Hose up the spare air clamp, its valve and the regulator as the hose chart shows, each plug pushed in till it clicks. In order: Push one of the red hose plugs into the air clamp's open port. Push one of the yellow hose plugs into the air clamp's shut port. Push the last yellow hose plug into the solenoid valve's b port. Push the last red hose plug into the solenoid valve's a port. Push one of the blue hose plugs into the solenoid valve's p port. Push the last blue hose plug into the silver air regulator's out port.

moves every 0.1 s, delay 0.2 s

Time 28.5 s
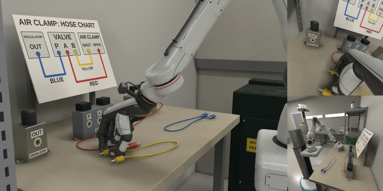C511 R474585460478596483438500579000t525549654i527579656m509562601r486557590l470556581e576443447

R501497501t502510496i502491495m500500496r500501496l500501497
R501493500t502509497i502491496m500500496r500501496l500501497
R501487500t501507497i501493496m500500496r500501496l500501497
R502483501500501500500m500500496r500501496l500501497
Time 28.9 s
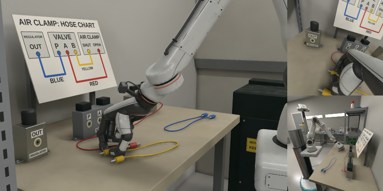C511 R474584460478596483439500579000t524549654i527579656m509562595r486558585l470558577e577443447

R504479504499502499500m500501497l500501497
R506476507499503499500t501508497i501492496m500502498r499502498
R508473512498505499500t502510496i502490495m500502498
R511472518498507498500t502512495i502489494r499502499
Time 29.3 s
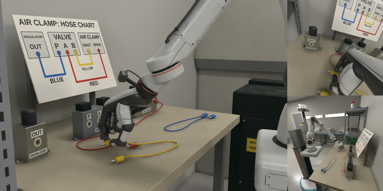C511 R475576461478596482440501580001t524549654i526579656m509562590r486559580l469559573e583441446

R516473527497510498500t502514494i502487493
R521477537495513497500t502515493i503486492
R523484544495515497500t502517492i503484491
R523490548496515498500
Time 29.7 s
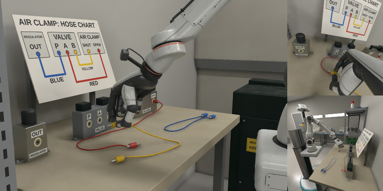C511 R480565470477596482451505587001t524549654i526579656m509564589r485560580l469560572e594438447

R524495550496516498500t503518492i503483491
R525498551497516498500
R525500550498516499500
R526501550499517499500
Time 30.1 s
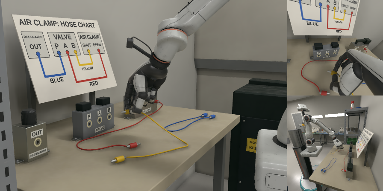C511 R490561491475595479473514595000t523550654i532578656m509564589r485561580l469560572e600437448

R526503550501517499500
R525504550502516499500t507517491
R523506549502516499500
R522507549503517499500t508518491
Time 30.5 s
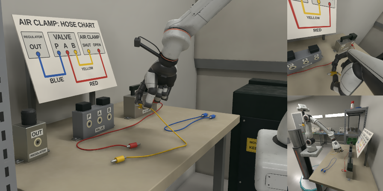C511 R500562512471594483496516599000t521550654i536576655m509564589r485561580l469560572e600437450

R521508549505517499500
R519508550506517499500t509518491i494485491
R514510549505516499500
R506512547505515499500
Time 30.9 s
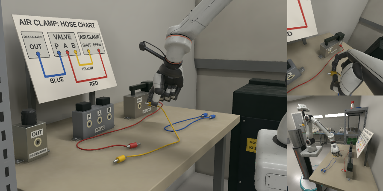C511 R508565531469595492516514598000t522550654i536576656m509564589r485561580l469560572e595438456

R498512540505513498500i503485491
R492512531504510498500
R489511522503506499500
R490508513503504500500
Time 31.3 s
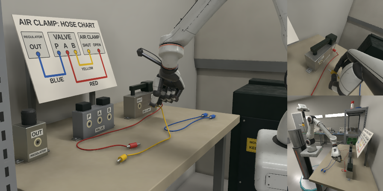C511 R510571553471596503538508592000t527550655i526579657m509564589r485561580l469560572e586442466

R494504506
hold
Rt502514494i503488493r500501499
R500499499t501509496i501492496m500500499r500502498l500500499
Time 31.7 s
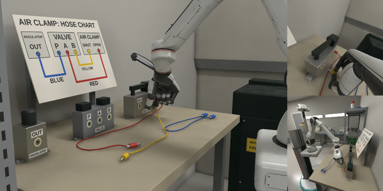C511 R507574559472596507543506590000t527550654i526579657m509564589r485561580l469560572e579446471

Rt501508496i501493496r500501499
hold
Rm500500501l501500501
hold
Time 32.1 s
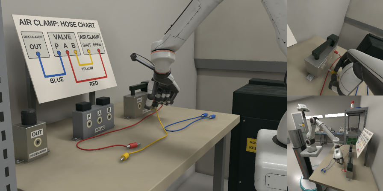C511 R507574559471596508543506590001t527549654i526580657m509564588r486562578l468560571e578446471

R501499499
hold
hold
hold
R499498501499499499500t500508497i502491495
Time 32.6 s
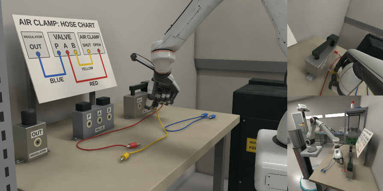C511 R507574558471596508543506590001t527549654i526580657m509564589r486562579l469560572e579446471

R497498502499497498500
R495498503499497498500
R494499504500498499500
R493498505500499500500
R493499504
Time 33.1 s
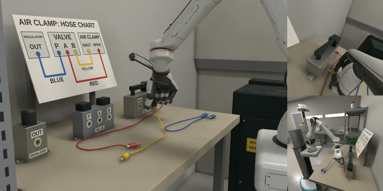C511 R505574559473596505540506591002t526549654i526579657m509564589r486562579l469560572e578447472

R493499504
R495499503
R497499502
R499499501
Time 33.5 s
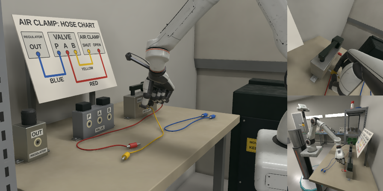C511 R502574561474596505539506592002t526549654i526579657m509564589r486562579l469560572e576449473

hold
Rt500509497i502490495
Rt500508497i502491495
hold
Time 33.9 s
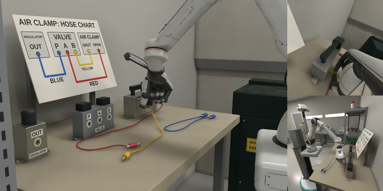C511 R501574562474596505539506592002t526549654i526580657m509564589r486562579l469560572e575449474

R500499499t500510496i501489494
R497499500t501512494i502487492
R494499502500501500500t501514493i503485491
R493498502500502500500t501516493i503484490
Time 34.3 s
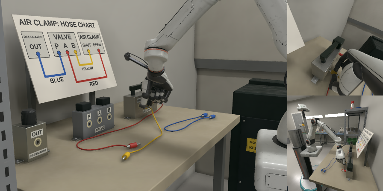C511 R501574562473596505539506592002t526549655i527580657m509564589r486562579l469560572e575449474

R492498502500503500500t501517492i503482489
hold
R495499501
R494498502t502516493
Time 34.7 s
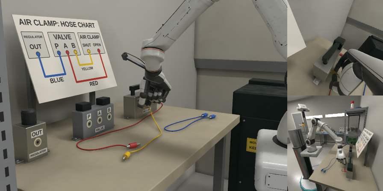C511 R499574563474596505542506591000t525550654i526579657m509564589r486562579l469560572e573450475

R493498502501500500500
R492498501
R492498501
R492498502
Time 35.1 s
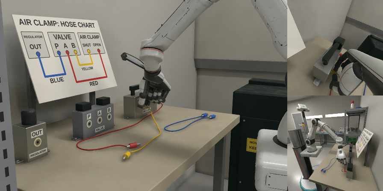C511 R499574563474596506544506590000t524550654i528579657m509564589r486562579l469560572e572451475

hold
hold
R498499499500499500500t503513494i501485492
R497498498t501505498i500494497
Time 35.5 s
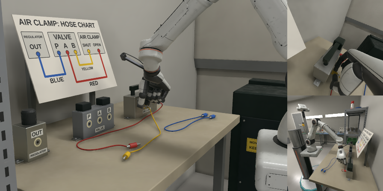C511 R499574564474596507544506589000t523551654i528580657m509564589r486562579l469560572e572451475

Rt500499500i500500499
Ri500499500
R499499498499501498500t500499500i501500500
R502500497498503497500i500499500
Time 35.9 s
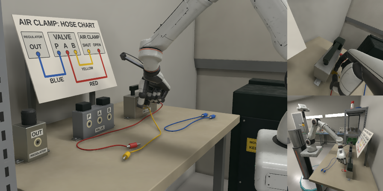C511 R498573563474596507544506590002t523549654i528581657m509564589r486562579l469560572e572451475

R504501495498505496500t500498499i500501499
R506501493497507495500t501504501i497499499m500498517r500496515l501496513
R505501493497506495500t501505501
R503500495498504497500t501505501i498499500
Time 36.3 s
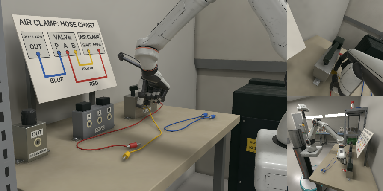C511 R499574562479598505549506587004t523548654i528583657m509564589r486561580l469559572e571452475

R503500497499502498500t501502499i501496498m500500503
Rt501507495i502488494m500500497r500500497l501500497
Rt501514492i503482490m500499495r500500496
Rt501516492i503482490r500500496l501501496
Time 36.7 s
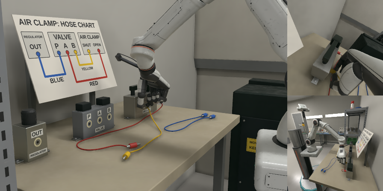C511 R500574561483598504554506584000t525552655i526584657m509562605r486558594l469556585e569453476

Rm500500495r500500496l501501496
Rm500500495r500500496
Rm500500496r500501496l501501497
Rm500500496r500501496l500501497
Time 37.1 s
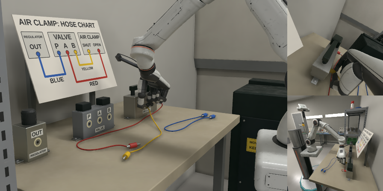C511 R500574561483598504554506584000t524554654i526582656m509561598r486557588l470557579e569453476

Rm500500496r500501496l500501497
R503501499m500500496r500501496l500501497
R504502500500501500500m500501497r500501497l500501497
R501502501
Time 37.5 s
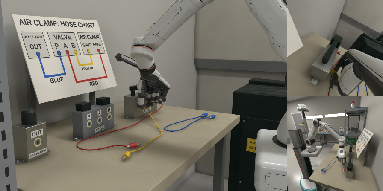C511 R500574561483598504554506584000t524554654i526582656m509561593r486558583l470558575e569453476

R497501503m500502498r499502498l500501498
R495501504
R494501504
R494501504
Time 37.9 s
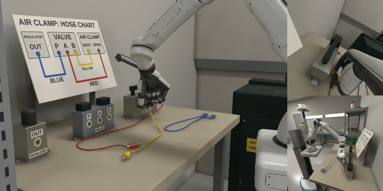C511 R500574562483599504555506583000t523554653i526582656m509563590r486560580l469559572e568454476

hold
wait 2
R494500503499500499500
R493499504499500498500
R493499504499500498500
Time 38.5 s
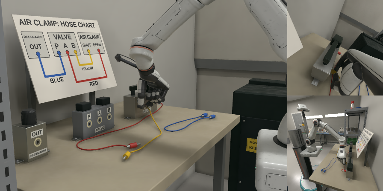C511 R500574562483598504555506583000t521553653i526582656m509563589r486561580l469560572e568454477

hold
R495500503499500499500
R494500503
R493500503
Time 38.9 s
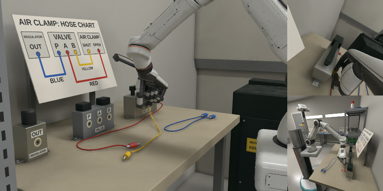C511 R499574562485599503556506583000t521554653i526582656m509563589r486561580l469560572e566455478

hold
R493500504
hold
R494500503
R494500503
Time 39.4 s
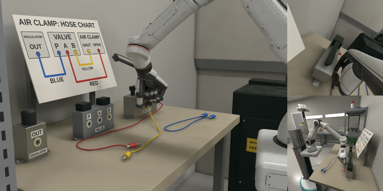C511 R499574563485599503557506582000t519554653i526582656m509563589r486561580l469560572e566456478

hold
R495500502t507513494i503486493m500501499
R498500501t506511495i502487494
R500500499t506510496i502488495
R502500498t505509496i502489495
R502500498i502490495
R502501499t504508496
Ri502491496
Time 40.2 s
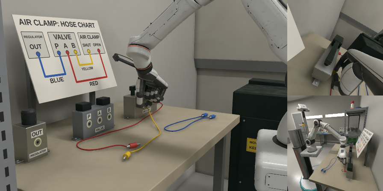C511 R499574562485599503556506583000t521553654i526582656m509564589r486561580l469560572e567455477

Rt503508497
hold
R501500499t501504498i500496498
Rt500500499i499500500
Rt500499500i500501500
Rt500498500i500501500
Rt500498500i500502500
Rt500497500i500502500
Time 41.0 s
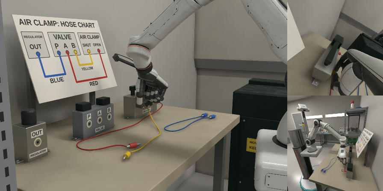C511 R499574562486599502556506583002t521551653i526583656m509564589r486561580l469560572e567455477

Rt501491501i499509500m500498506r500500504l501498504
Rt502491501i499510500m500497510r500498505l500498504
Rt502493501i499507500m500497511r500497510l501497508
Ri499502500m500500509l500499505
Rt501499500m500501506r500500505l500500504
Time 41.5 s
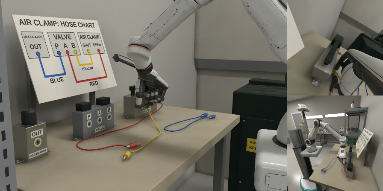C511 R499574562486599502556506583013t522543654i525592656m509562594r486560583l469558575e567455477

Rm499501504r500500503l501500502
Rr500500503l501500502
Rl501500502
Rm500500501l500500502
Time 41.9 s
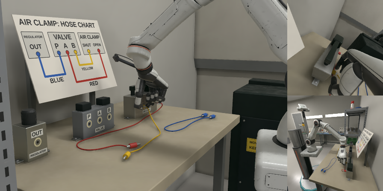C511 R499574562486599502556506583017t524540654i524594656m509562604r486558591l469557581e567455477

hold
Rl501499501
R501498499i500499500l501499501
R502498498
R504493497500499501500
R504486495499498501500
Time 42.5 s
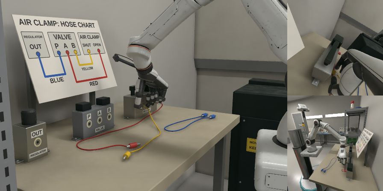C511 R499574562486599502556506583017t524540654i524594656m509562605r486557593l470556584e567455477

R505479491497495502500
R505478486495491503500
R504477480494488505500
R503479474493486505500
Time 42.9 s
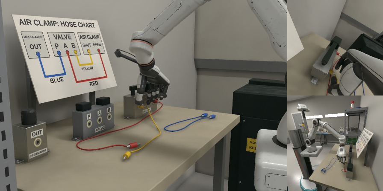C511 R501569559484599500553509585017t524540654i524594656m509562605r486557593l470555584e571451475

R501484470493484504500
R499489468493483504500
R498492467493482503500t500501500i500498500
R496493466493482503500t500503499i500496499m500500497r500500497l500501498
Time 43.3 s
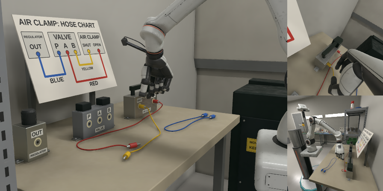C511 R501561548479597487533519592016t524540654i524594656m509562605r486557593l470555584e582444467

R495495466494482503500t500501500i500499500m500501500r500499500l501500500
R495497465494482502500m500500501r500500501l500500501
R495498465495482501500r500500502
R494499464496482501500m500500501
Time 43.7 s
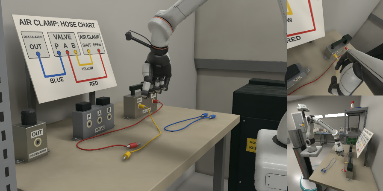C511 R500558533480594474507528596014t524542654i524591656m509562603r486557592l470556583e589441462

R494499463496481502500i500499500
R493499462497481502500
R493500461498481502500
R492501461499482502500
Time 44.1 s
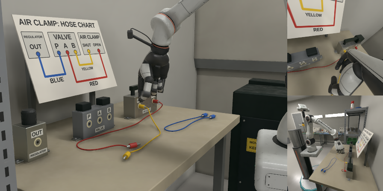C511 R498557517488593464481533592015t524541654i524593657m509561605r486557594l469556585e593439458

R493503461500482502500
R493503461501481503500
R494504463501482504500
R494504463502482504500
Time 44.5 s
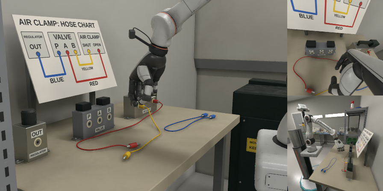C511 R495558500496592462456532583015t524541654i524592657m509561605r486557594l469556585e596438454

R495505463502482505500
R495506463502483506500
R496507464502483507500
R496507465502484507500
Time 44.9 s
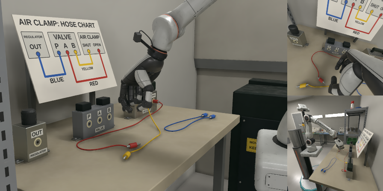C511 R493559486501594465435527571015t524541654i524592657m509561605r486557594l469556585e599437451

R497508468502486506500t500501500i500498499
R497509473501487506500t501504499i501496498m500500496r500500496l501500497
R497509479500489506500t500501500i500499500m500501500r500500499l501500500
R498508483500492505500r500500501
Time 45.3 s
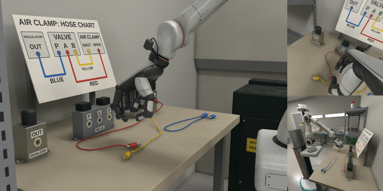C511 R491563470501596471416517552014t524541654i524592657m509561605r486557594l469556585e601437449

R498507486500493505500m500500503
R499507488500494504500
R499507490500495503500
R500508492500495503500
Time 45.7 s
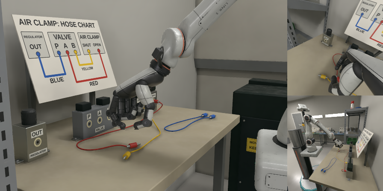C511 R490567462498596472409509540013t524543654i524591657m509562605r486557594l470556585e599437449

R500508493500496503500
R500508494500496503500
R500508495500497503500
R501508496499497503500
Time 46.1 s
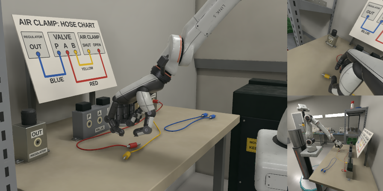C511 R490571459496596473406505533013t524542654i524591657m509561605r486557594l470556585e597438449

R501507497500497502500
R500506499
R499504499500499501500
R500502499
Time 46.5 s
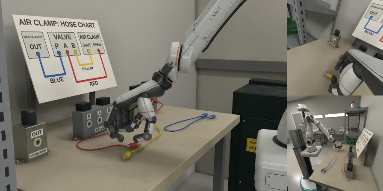C511 R490574457494596473404502529013t524542654i524591657m509561605r486557594l470556585e594438450

R501501499
hold
hold
hold
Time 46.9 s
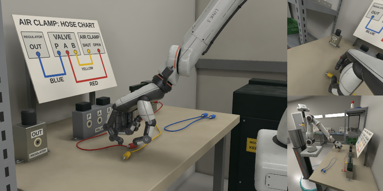C511 R489576456493596473404501527013t524542654i524591657m509561605r486557594l470556585e592438451

hold
hold
R501500501
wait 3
R500505499500499501500
R499511498500498501500
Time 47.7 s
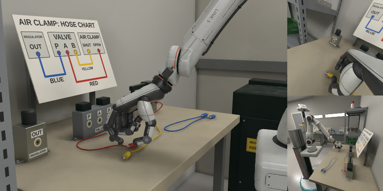C511 R489577456493596473404501527013t524542654i524591657m509561605r486557594l470556585e592439451

R499514497499498500500
R499513496t500503500i500497500
R500511497t500505500i500495500
R500508498i501495500
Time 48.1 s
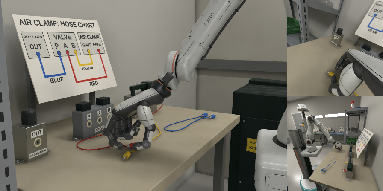C511 R489581455494596472403501525013t524542654i524591657m509561605r486557594l470556585e588440452

R500504499t500503500i501495500
Ri501495500
R501500500t500502500i500495500
Rt500503500i500495500
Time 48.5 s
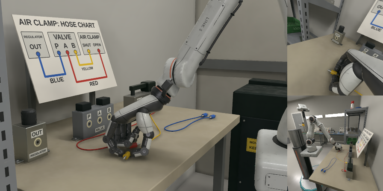C511 R488585454494596472403501525006t524547654i525586657m509561605r486557594l470556585e584441453

Rt500499500i500499500
Rt501505498i501494497m500500498r500500498l500500498
Rt501511494i502488493m500499495r500500496l500500496
Rt502517492i503484491r500500496l501500496
